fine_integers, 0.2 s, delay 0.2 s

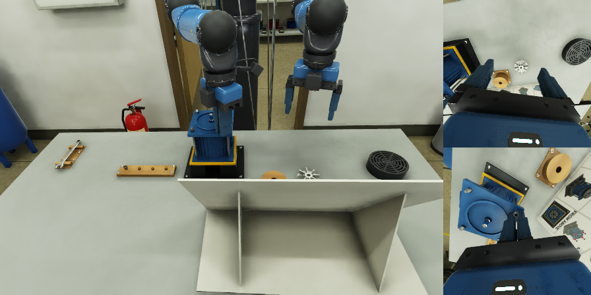R 519 -46 162, 1 0 -100, 79 61 0, 9. L 460 170 169, 0 0 -100, 34 94 0, 94. Camera 1042 -4 525, -78 -7 -63, -5 100 -6
51948,-4613,16235,13883,28111,-17,899,45961,17037,16912,-5382,-30945,3,9400

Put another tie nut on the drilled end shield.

51864,-4280,16200,13781,28192,11,1499,45953,17137,16906,-5382,-30947,15,9400
